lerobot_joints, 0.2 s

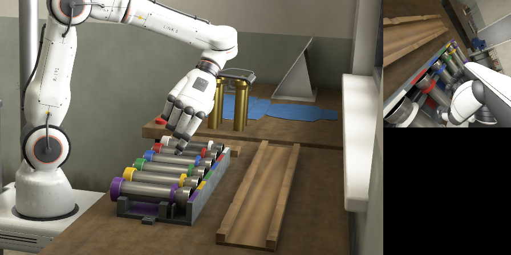R joints -31 3 105 -66 130 67, 389 128 70, -34 8 -94, 1 -100 -9, 33, tips 21 29 176, 22 104 178, 9 62 105, -14 57 94, -30 56 85. Torso joints 342. Camera 750 -1450 495, -20 95 -23, 97 22 5
{"j1.pos": -31.0, "j2.pos": 3.2, "j3.pos": 104.9, "j4.pos": -66.1, "j5.pos": 129.8, "j6.pos": 66.7, "grip.pos": 24, "thumb_x.pos": 21.4, "thumb_y.pos": 28.6, "thumb_z.pos": 176.3, "index_x.pos": 21.7, "index_y.pos": 104.5, "index_z.pos": 177.8, "middle_x.pos": 8.9, "middle_y.pos": 61.8, "middle_z.pos": 105.1, "ring_x.pos": -14.1, "ring_y.pos": 57.0, "ring_z.pos": 93.7, "little_x.pos": -30.3, "little_y.pos": 55.5, "little_z.pos": 84.6, "t1.pos": 341.9}

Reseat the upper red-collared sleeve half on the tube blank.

{"j1.pos": -31.0, "j2.pos": 3.3, "j3.pos": 105.6, "j4.pos": -65.2, "j5.pos": 128.5, "j6.pos": 67.8, "grip.pos": 25, "thumb_x.pos": 21.4, "thumb_y.pos": 28.4, "thumb_z.pos": 176.3, "index_x.pos": 21.6, "index_y.pos": 104.7, "index_z.pos": 177.8, "middle_x.pos": 8.8, "middle_y.pos": 61.8, "middle_z.pos": 105.3, "ring_x.pos": -14.1, "ring_y.pos": 57.0, "ring_z.pos": 93.8, "little_x.pos": -30.1, "little_y.pos": 55.6, "little_z.pos": 84.7, "t1.pos": 341.9}
